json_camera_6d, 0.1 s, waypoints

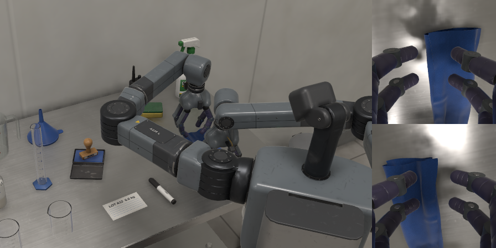R 108 143 1904, -7 79 61, -93 17 -32, 45, tips 22 -32 176, 22 32 176, -22 32 175, -22 -32 176. L 23 16 2059, -7 79 61, 93 -17 32, 45, tips 22 32 176, 22 -32 176, -22 -32 176, -22 32 176. Camera 1332, 7 -79 -61
{"right": {"position": [0.108, 0.143, 1.904], "rotation": [0.356, 0.593, -0.722, -0.932, 0.167, -0.323], "gripper": 0.045, "thumb": [0.022, -0.032, 0.176], "index": [0.022, 0.032, 0.176], "middle": [-0.022, 0.032, 0.175], "ring": [-0.022, -0.032, 0.176]}, "left": {"position": [0.023, 0.016, 2.059], "rotation": [-0.359, -0.589, 0.724, 0.931, -0.170, 0.323], "gripper": 0.045, "thumb": [0.022, 0.032, 0.176], "index": [0.022, -0.032, 0.176], "middle": [-0.022, -0.032, 0.176], "ring": [-0.022, 0.032, 0.176]}}

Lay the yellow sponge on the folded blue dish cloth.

{"right": {"position": [0.120, 0.128, 1.892], "rotation": [0.349, 0.592, -0.726, -0.935, 0.161, -0.317], "gripper": 0.045, "thumb": [0.022, -0.032, 0.176], "index": [0.022, 0.032, 0.176], "middle": [-0.022, 0.032, 0.176], "ring": [-0.022, -0.032, 0.176]}, "left": {"position": [0.009, 0.008, 2.059], "rotation": [-0.352, -0.593, 0.725, 0.933, -0.162, 0.320], "gripper": 0.081, "thumb": [0.022, 0.053, 0.176], "index": [0.022, -0.053, 0.176], "middle": [-0.022, -0.053, 0.176], "ring": [-0.022, 0.053, 0.176]}}
